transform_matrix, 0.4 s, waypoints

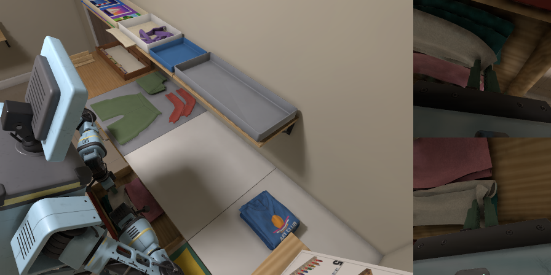R 243 -153 732, 14 17 -98, 2 -98 -17, 10. L 247 60 731, 13 -17 -98, 0 99 -17, 8. Base. Camera 201 -669 1831, 44 49 -75, 77 -64 3
right matrix: 0.991 0.015 0.135 0.243 -0.009 -0.985 0.174 -0.153 0.136 -0.173 -0.975 0.732; gripper: 0.010
left matrix: -0.992 0.004 0.129 0.247 -0.018 0.986 -0.168 0.060 -0.128 -0.169 -0.977 0.731; gripper: 0.008
base: 0.000 0.000 0.000

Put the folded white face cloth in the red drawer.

right matrix: 0.984 0.015 0.177 0.238 -0.014 -0.987 0.161 -0.153 0.177 -0.161 -0.971 0.724; gripper: 0.006
left matrix: -0.984 0.005 0.180 0.241 -0.024 0.987 -0.157 0.059 -0.179 -0.159 -0.971 0.723; gripper: 0.007
